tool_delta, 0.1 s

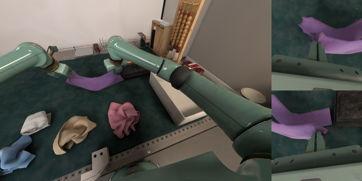R -130 359 453, -26 90 35, 84 3 54, 3. L -400 359 422, -4 89 45, 98 13 -17, 3. Base. Camera 1290, 0 76 65, 100 0 0

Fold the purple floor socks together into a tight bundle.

R505502525500503502503 L504494527503503501497 B500500500
